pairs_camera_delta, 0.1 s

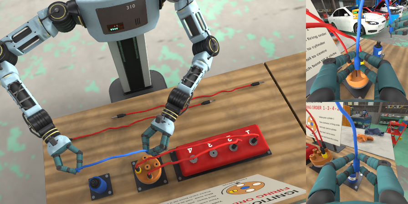R -275 238 895, 63 77 -11, -76 58 -31, 4, tips 18 -12 129, 19 9 128, -19 12 130, -19 -14 130. L -13 178 918, -49 86 -12, -82 -41 40, 4, tips 19 11 129, 19 -9 129, -19 -13 130, -19 14 130. Base. Camera 1878, -6 -46 -89

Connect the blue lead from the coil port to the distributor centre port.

R: position x=+15 y=+5 z=-4 rotation rx=-6.3 ry=+4.9 rz=-3.8 grip=-4 thumb thumb_x=+0 thumb_y=+6 thumb_z=-2 index index_x=+0 index_y=-11 index_z=-5 middle middle_x=+0 middle_y=-15 middle_z=-7 ring ring_x=+0 ring_y=+16 ring_z=-7 | L: position x=-1 y=+12 z=-5 rotation rx=-5.5 ry=-7.9 rz=+0.5 grip=-4 thumb thumb_x=+0 thumb_y=-6 thumb_z=-3 index index_x=+0 index_y=+11 index_z=-5 middle middle_x=+0 middle_y=+16 middle_z=-7 ring ring_x=+0 ring_y=-16 ring_z=-7 | base forward=+0 left=+0 turn_left=+0.0
